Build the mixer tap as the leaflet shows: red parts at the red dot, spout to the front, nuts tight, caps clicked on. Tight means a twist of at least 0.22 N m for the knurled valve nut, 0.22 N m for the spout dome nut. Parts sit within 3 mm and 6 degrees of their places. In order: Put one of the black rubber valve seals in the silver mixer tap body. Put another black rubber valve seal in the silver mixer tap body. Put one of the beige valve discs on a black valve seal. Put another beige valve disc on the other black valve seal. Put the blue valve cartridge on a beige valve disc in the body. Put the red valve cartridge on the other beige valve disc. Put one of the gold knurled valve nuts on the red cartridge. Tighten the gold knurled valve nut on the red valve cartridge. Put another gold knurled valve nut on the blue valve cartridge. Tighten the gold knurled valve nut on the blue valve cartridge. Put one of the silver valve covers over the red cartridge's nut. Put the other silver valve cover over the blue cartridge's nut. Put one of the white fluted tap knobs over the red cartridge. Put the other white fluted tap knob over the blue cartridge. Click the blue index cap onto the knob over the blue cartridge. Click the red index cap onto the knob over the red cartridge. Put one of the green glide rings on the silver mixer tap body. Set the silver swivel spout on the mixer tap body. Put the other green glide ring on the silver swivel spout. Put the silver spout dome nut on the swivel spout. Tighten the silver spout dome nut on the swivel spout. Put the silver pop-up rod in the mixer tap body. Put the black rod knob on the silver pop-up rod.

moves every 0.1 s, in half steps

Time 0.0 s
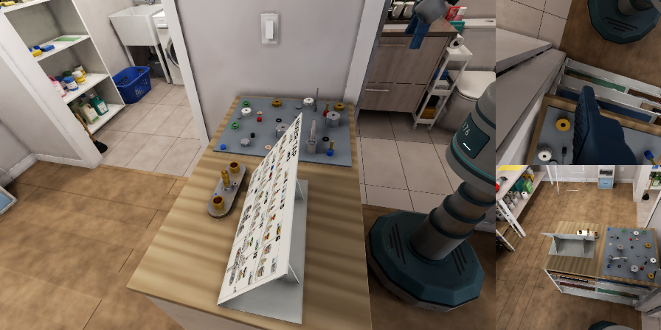C544 R642588477500600500477500403090e686461421

R501498498
E500490
E500466
E500438
E500421
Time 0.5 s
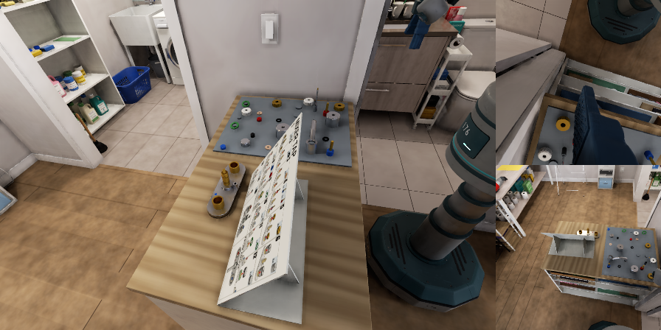C544 R642588477500600500477500403090e686461421

E500426
E500450
hold
hold
hold
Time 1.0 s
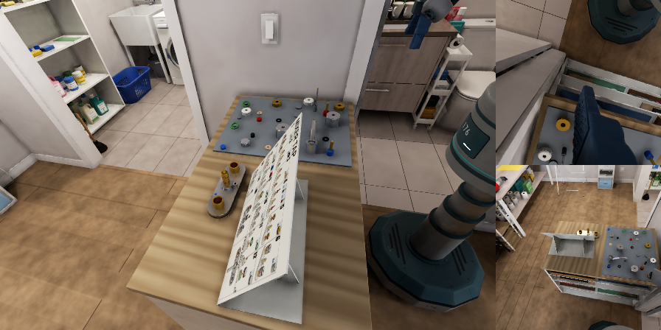C544 R642588477500600500477500403090e686461421

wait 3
E497500
E479500
E449500
E417500
E398500
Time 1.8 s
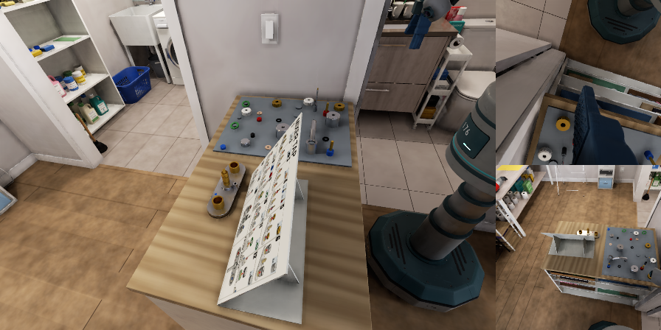C544 R642588477500600500477500403090e686461421

E399500
E421500
hold
hold
hold
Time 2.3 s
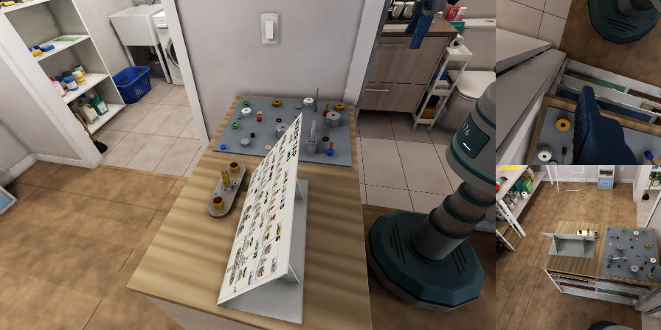C544 R642588477500600500477500403090e686461421

hold
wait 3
E506500
E526500
E557500
E592500
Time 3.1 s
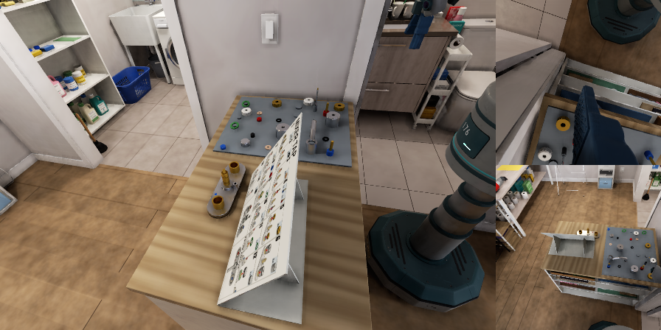C544 R642588477500600500477500403090e686461421

E621500
E639500
E645500
E636500
E615500
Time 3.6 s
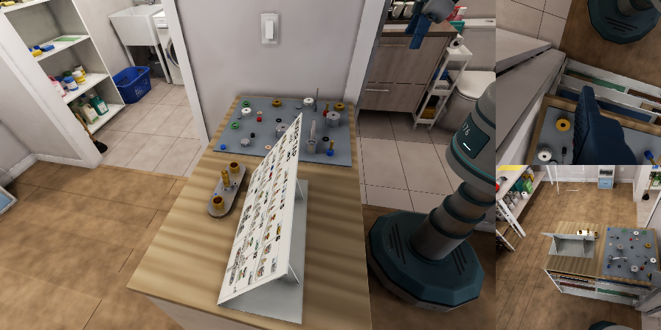C544 R642588477500600500477500403090e686461421

E583500
hold
hold
hold
hold
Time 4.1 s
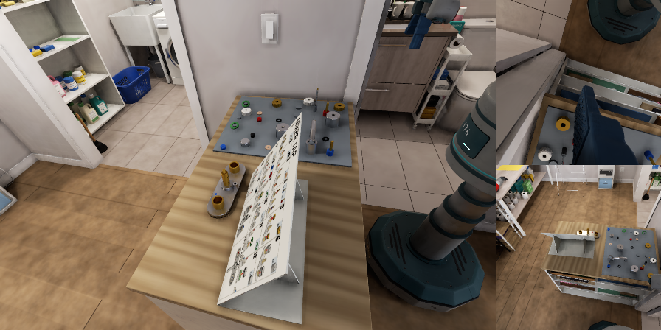C544 R642588477500600500477500403090e686461421

hold
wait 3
B500503500
B501507500
B501512500
B501517500
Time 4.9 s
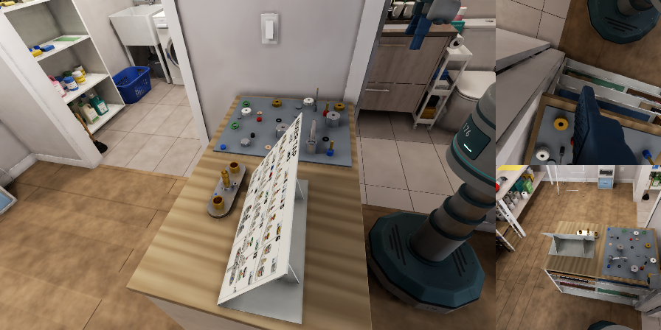C544 R641588475500600500476500403090e685461418

B502521500
B503525500
B503529500
B503534500
B503538500
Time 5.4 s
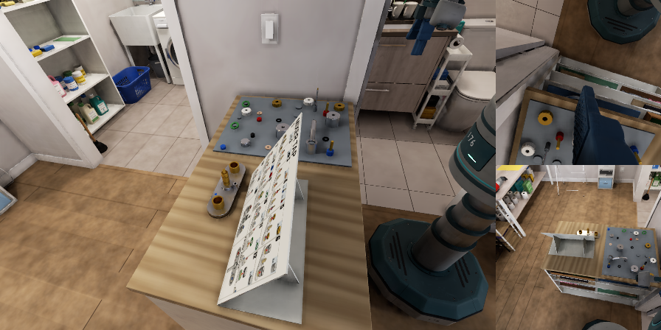C544 R636588462500600500477500403090e681461405

B503541499
B504545499
B504549500
B504552500
B505555500
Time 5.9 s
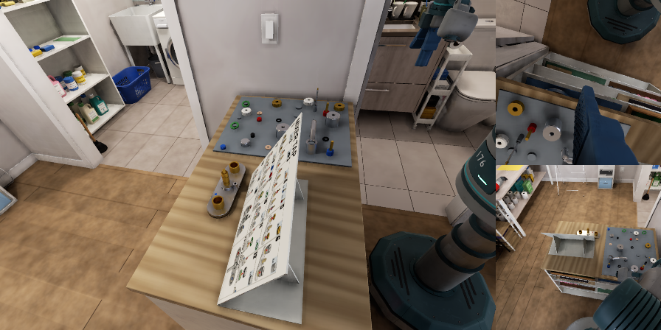C544 R629588439500600500476500403090e673461382

B506559500
B505562500
B505564499
B506567499
B506569500
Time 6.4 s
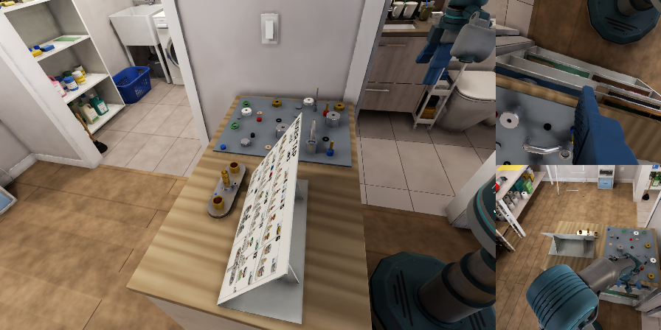C544 R619588411500600500476500403090e663461351

B506571500
B507572500
B507574500
B507576500
B507577499
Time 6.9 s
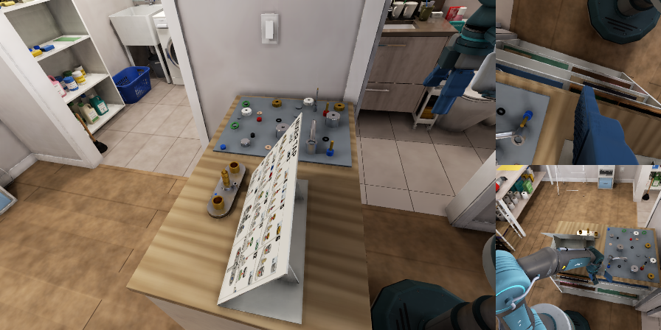C544 R607588375500600500476500403090e650461315

B507577499
B506578500
B506578500
B507578499
B507578499
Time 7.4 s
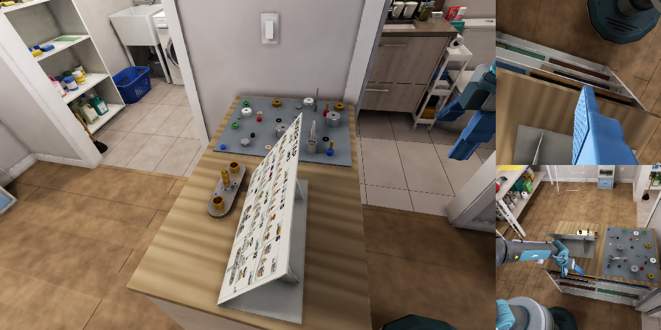C544 R594588336500600500476500403090e637461276

B507578500
B507576500
B507575500
B506574499
B506573499
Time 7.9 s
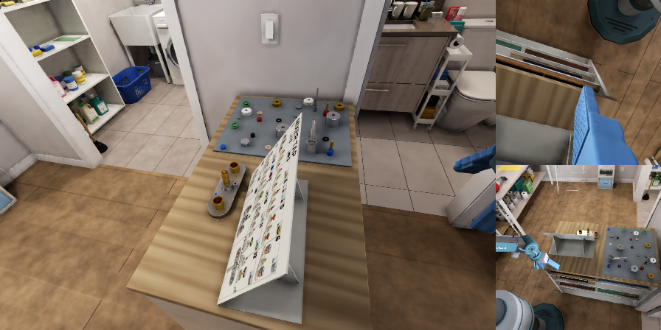C544 R580588294500600500476500403090e624461238

B506571500
B506569500
B506567500
B506564500
B505561500
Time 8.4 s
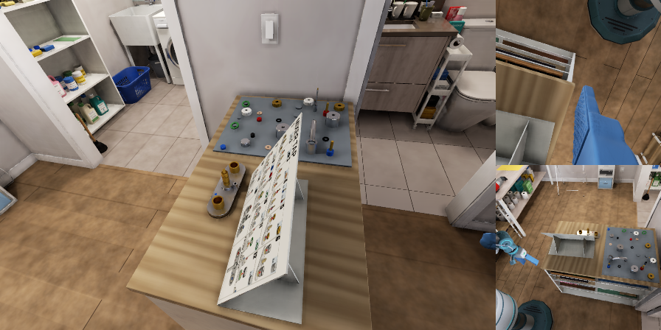C544 R568588260500600500476500403090e612461204

B505558499
B505556499
B505553500
B504549500
B504545500
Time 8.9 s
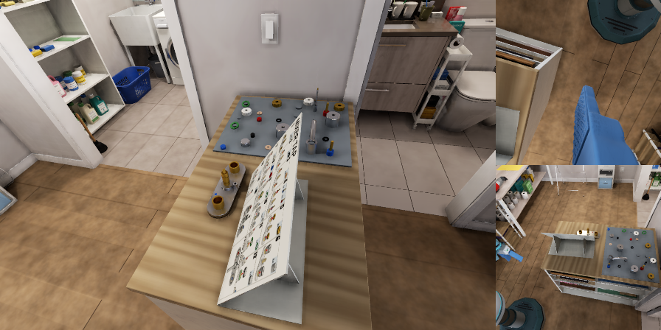C544 R559588235500600500476500403090e603461176

B504541500
B503537500
B503533500
B502529500
B502525499
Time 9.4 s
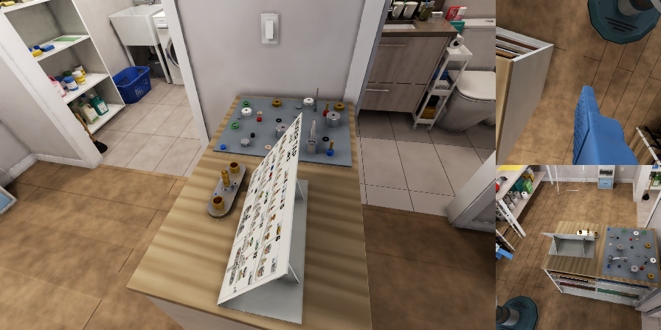C544 R552588215500600500476500403090e596461158

B502521499
B502517500
B501512500
B500507500
hold
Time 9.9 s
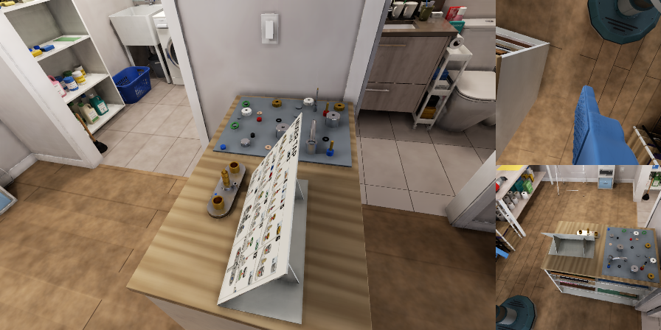C544 R550588208500600500475500403090e594461151

hold
hold
hold
hold
E498502
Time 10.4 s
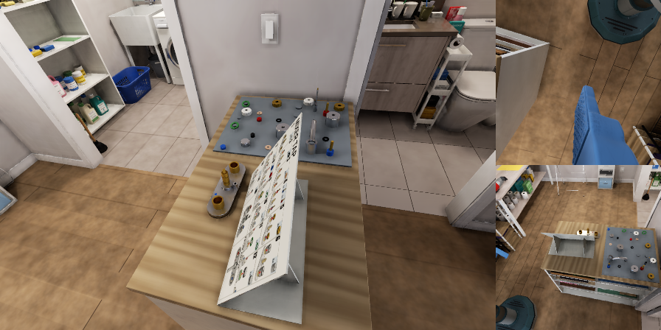C544 R550588208500600500475500403090e594461151

E482519
E454548
E425580
E408597
E412594
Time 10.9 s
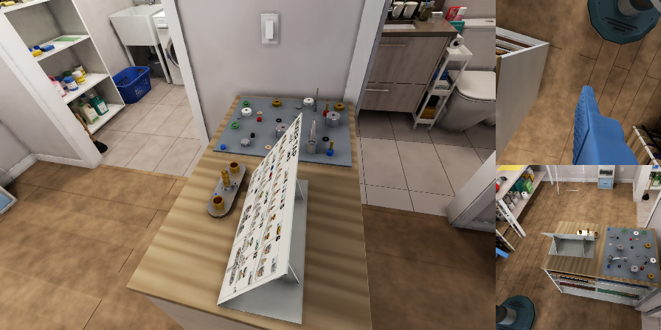C544 R550588208500600500475500403090e594461151

E436568
hold
hold
hold
hold
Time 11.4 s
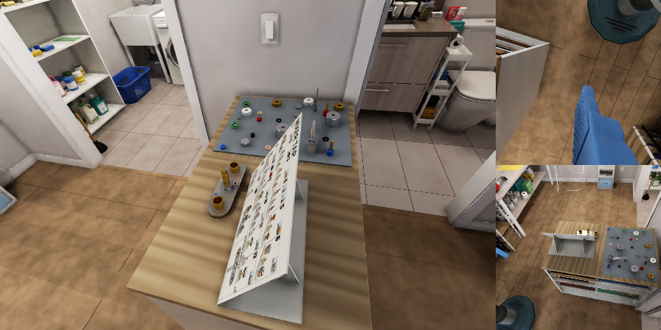C544 R550588208500600500475500403090e594461151

hold
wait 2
B502500500
B505500500
B510500500
B515500500
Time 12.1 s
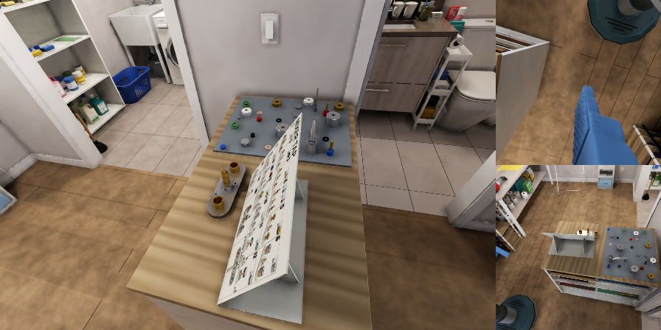C544 R548588208500600500475500403090e592462151

B521500500
B525500500
B530500500
B535500500
B540500500
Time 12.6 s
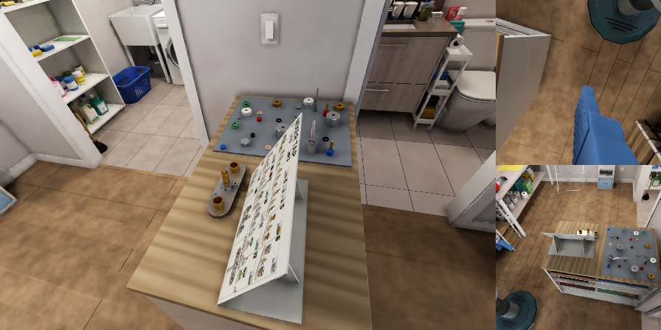C544 R532588212500600500475500403090e578462155

B543500500
B547501500
B552501500
B556500500
B559500500
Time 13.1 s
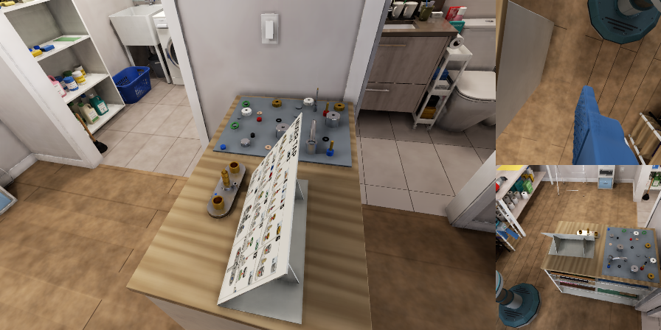C544 R506588218500600500476500403090e553462161

B562500500
B565500500
B567500500
B570500500
B572500500
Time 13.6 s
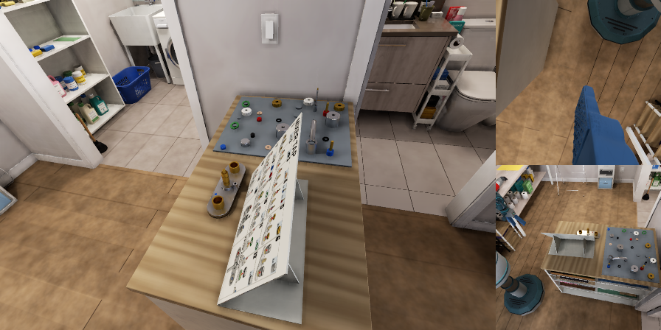C544 R472588227500600500475500403090e520462169

B574500500
B575500500
B576500500
B577500500
B578500500
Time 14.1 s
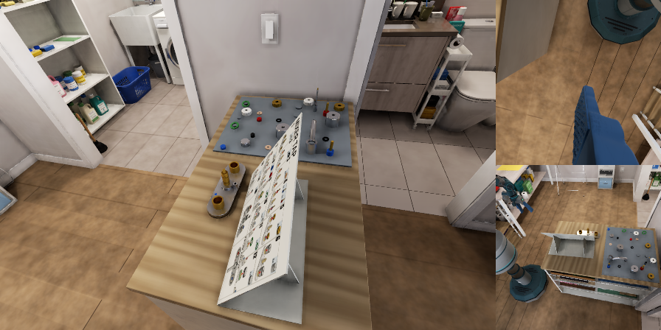C544 R438588236500600500475500403090e482461179

B578500500
B577500500
B577500500
B576500500
B575501500
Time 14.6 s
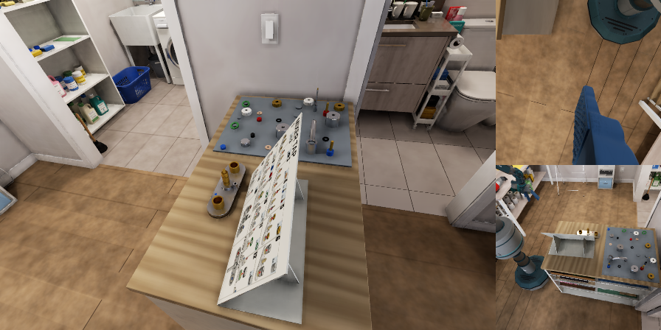C544 R394588247500600500475500403090e442461189

B573501500
B571500500
B569500500
B567500500
B564500500
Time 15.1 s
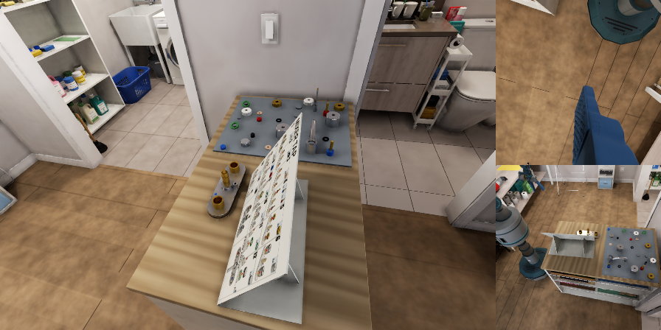C544 R359588256500600500475500403090e406461198

B561500500
B558500500
B554500500
B550500500
B546500500
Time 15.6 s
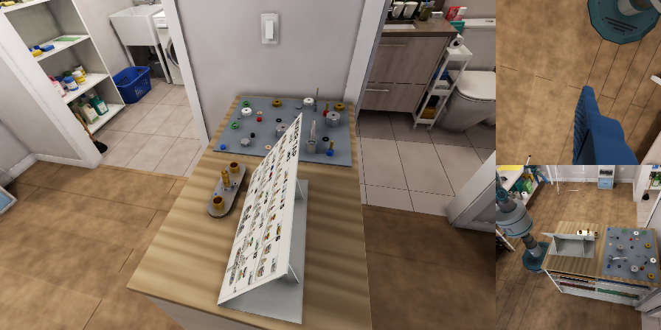C544 R331588263500600500475500403090e377461205

B542500500
B538500500
B534500500
B529500500
B524500500
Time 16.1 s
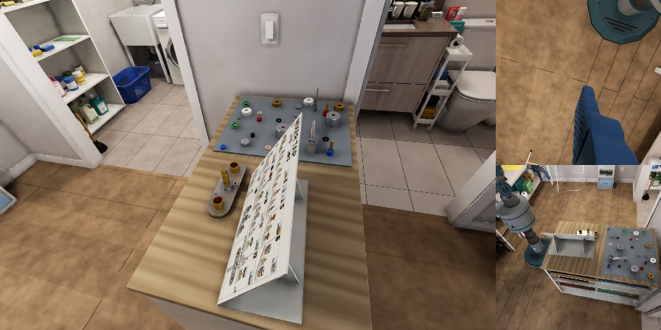C544 R313588267500600500475500403090e359461210

B519500500
B514500500
B508500500
B504500499
B503500497
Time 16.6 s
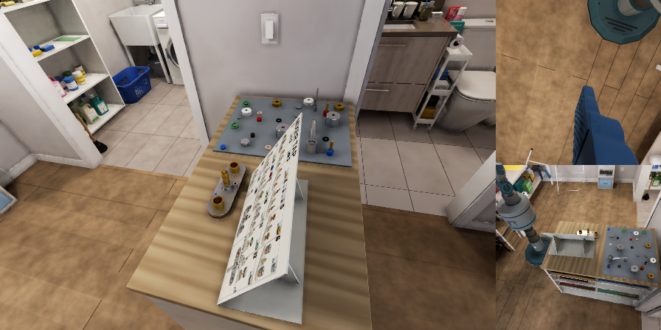C544 R309588268500600500475500403090e352461211

B507501491
B513501484
B520500477
B526500470
B531500463
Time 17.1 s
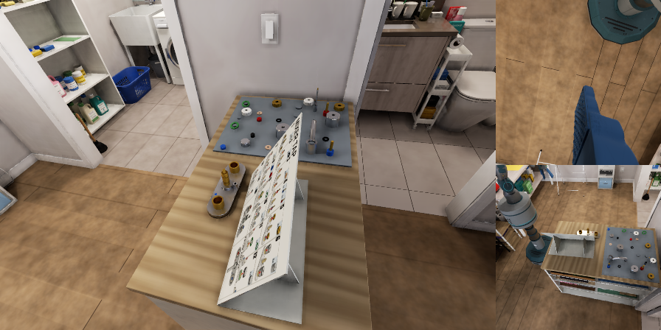C544 R306588276500600500468500405090e346462215

B536500457
B541500451
B547500445
B552500439
B556499434
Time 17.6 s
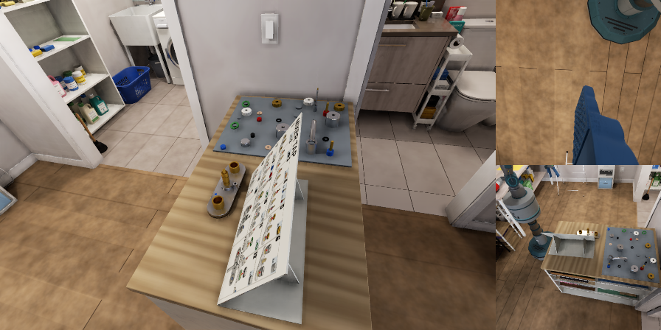C544 R302588295500600500450500413090e330462227

B559499430
B563499426
B566498422
B568498419
B570498417
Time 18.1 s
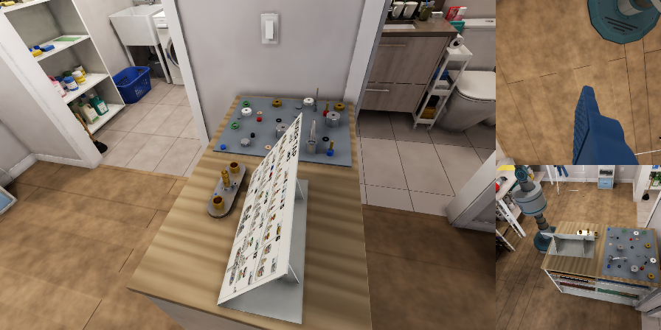C544 R302588323500600500428500431090e311462249

B572498415
B574497413
B574497412
B574497412
B574497413
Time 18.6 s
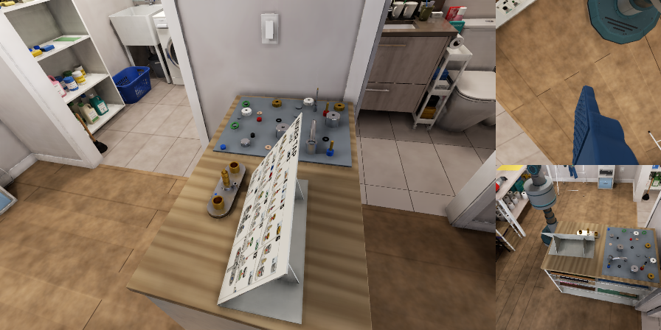C544 R311588351500600500411500454090e298462280

B573498414
B572498416
B570498418
B567498420
B564498423
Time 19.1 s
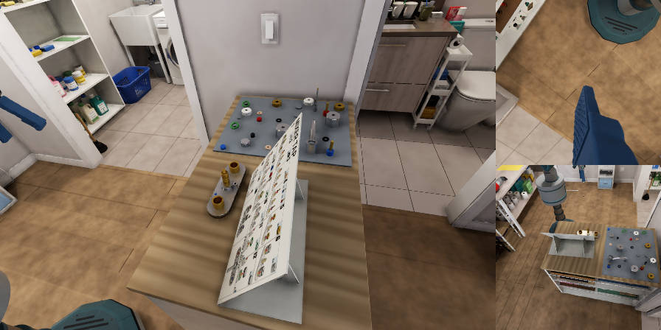C544 R329588376500600500401500483090e295461313

B562498427
B558499432
B554499437
B549499442
B545500447
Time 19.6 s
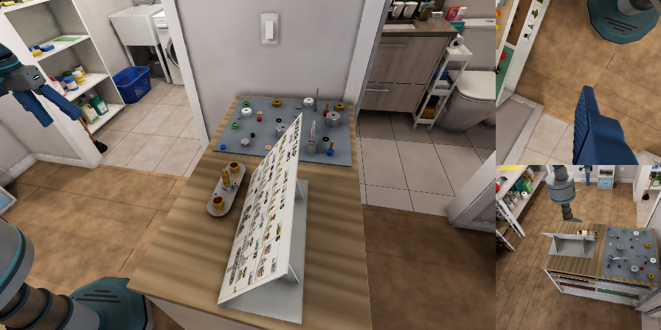C544 R348588391500600500400500508090e300461338

B540500453
B535500459
B529500466
B523501473
B517501479
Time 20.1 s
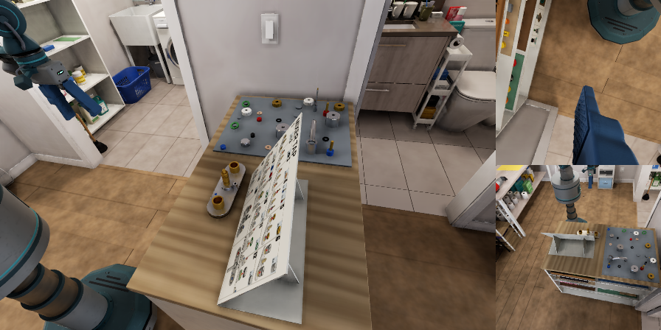C544 R362588398500600500403500522090e306461352

B511500486
hold
B502501496
B503502492
B507503485
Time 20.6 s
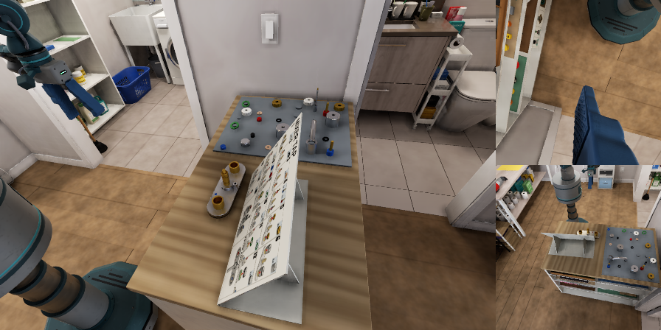C544 R364588398500600500403500526090e307461355

B510505478
B512507471
B515508464
B518509458
B521510452
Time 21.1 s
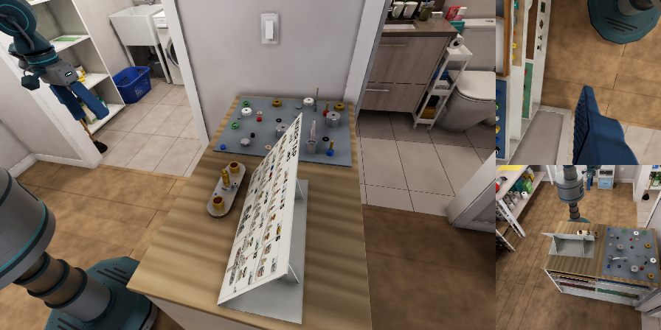C544 R370588397500600500407500536090e308461360

B524512446
B527513440
B529514435
B530514430
B532515426
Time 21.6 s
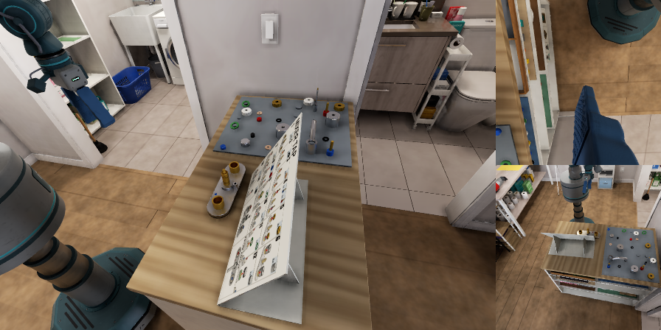C544 R380588391500600500417500556090e312462369

B534516423
B536516420
B537516417
B538517415
B538518414
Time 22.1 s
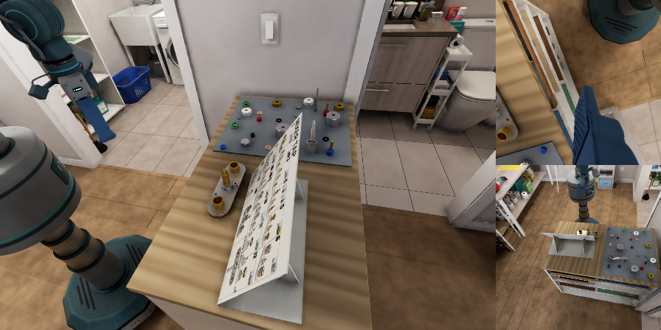C544 R393588379500600500439500580090e320462379

B539518413
B539517412
B539517412
B538517414
B538517415
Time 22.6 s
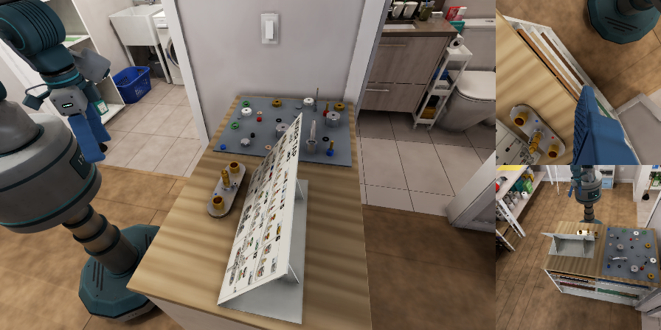C544 R400588366500600500465500594090e331462387

B537517417
B535516420
B534515423
B533515426
B531515430
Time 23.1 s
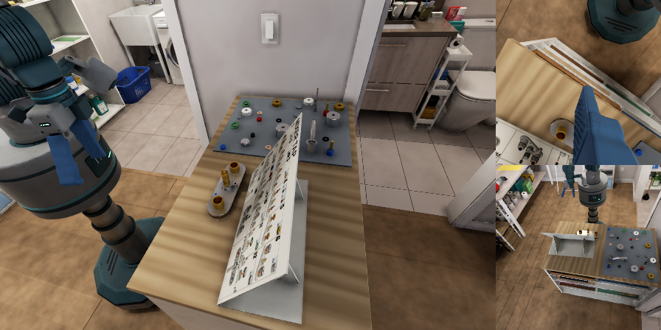C544 R403588349500600500495500600090e343461391

B528514435
B526512441
B524511446
B521510452
B518509458
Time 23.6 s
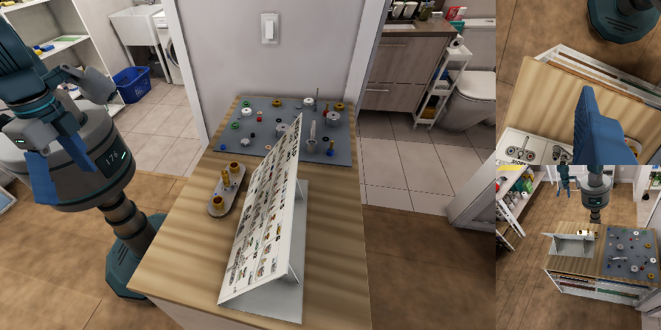C544 R402588339500600500516500599090e353461391

B516508464
B513507470
B510505477
B506503485
B503502492
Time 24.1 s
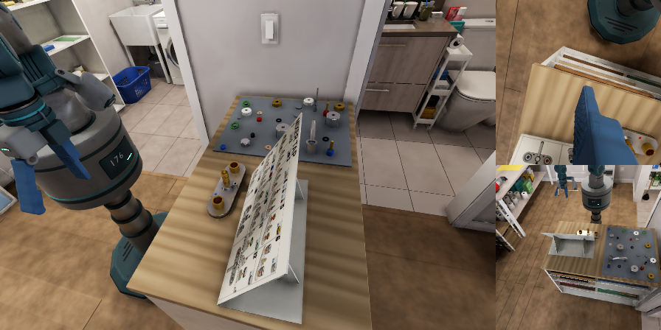C544 R401588334500600500524500597090e357461391

hold
hold
hold
hold
B501503500
B504510500
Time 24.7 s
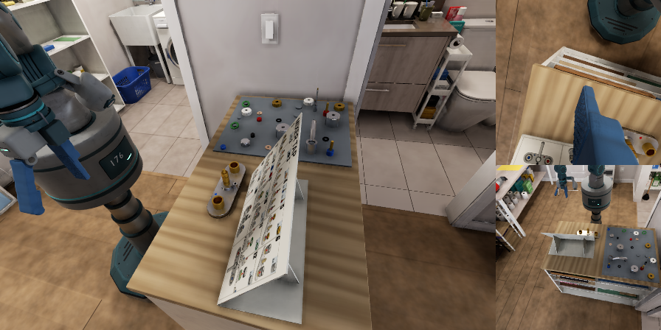C544 R401588334500600500524500597090e357461391

B508521500
B513532500
B517542500
B520550499
B522556499
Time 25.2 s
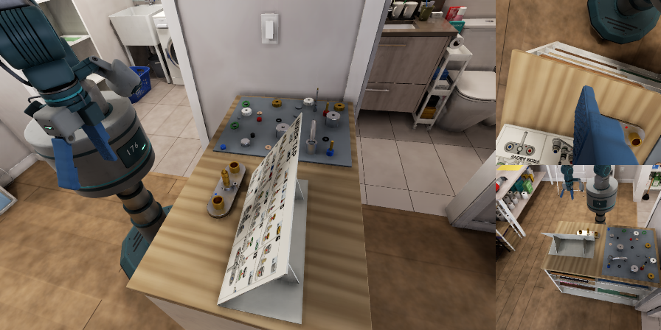C544 R411588348500600500524500597090e369461407

B523560500
B524563500
B525563500
B524560500
B522555500
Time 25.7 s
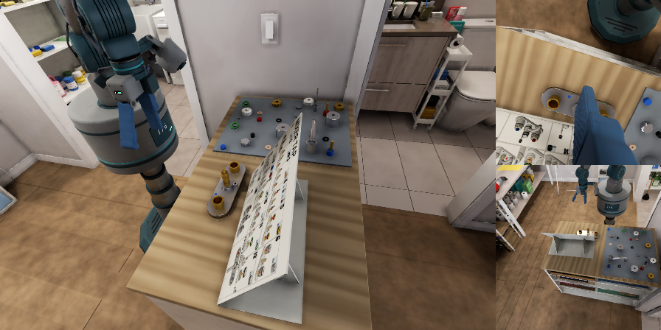C544 R433588378500600500525500597090e389461435

B519549500
B515541500
B512531500
B508519500
B503508500
